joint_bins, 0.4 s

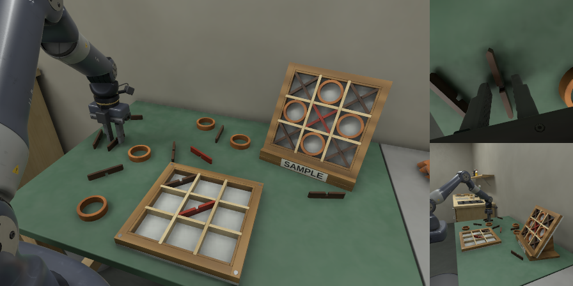R joints -22 62 63 0 56 19, 584 212 21, -1 0 -100, 4 -100 0, 28. Torso joints 525. Base. Camera -3 -308 506, 78 25 -57, 32 -95 2

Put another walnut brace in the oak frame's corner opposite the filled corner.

128 129 128 128 127 128 0 128 128 128 128
